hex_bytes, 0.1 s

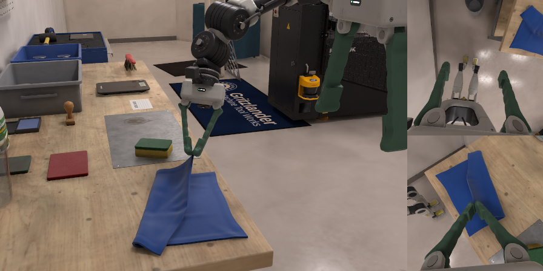R -27 390 874, -17 82 -54, -98 -7 20, 1. L 189 175 482, 0 100 0, -27 0 96, 124. Camera 490, 0 37 93, 100 1 0

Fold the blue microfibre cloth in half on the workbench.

800800800800800800FFF800800800800800800000
